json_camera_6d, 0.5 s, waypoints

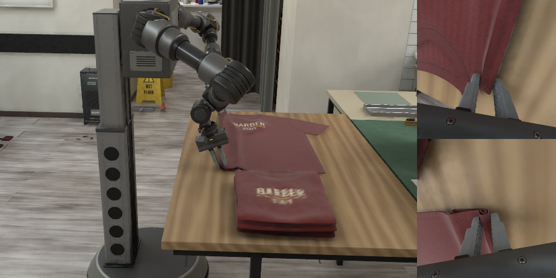R 45 88 1672, 33 89 32, -94 30 14, 16. L 66 -132 2257, 33 89 32, -94 30 14, 23. Base. Camera 695, 2 -94 -35
{"right": {"position": [0.045, 0.088, 1.672], "rotation": [-0.030, 0.352, -0.935, -0.942, 0.302, 0.144], "gripper": 0.016}, "left": {"position": [0.066, -0.132, 2.257], "rotation": [-0.033, 0.350, -0.936, -0.944, 0.296, 0.144], "gripper": 0.023}, "base": [0.000, 0.000, 0.000]}

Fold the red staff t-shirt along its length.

{"right": {"position": [0.036, 0.065, 1.665], "rotation": [-0.030, 0.350, -0.936, -0.963, 0.241, 0.121], "gripper": 0.041}, "left": {"position": [0.056, -0.154, 2.248], "rotation": [-0.034, 0.347, -0.937, -0.963, 0.239, 0.123], "gripper": 0.041}, "base": [0.000, 0.000, 0.000]}
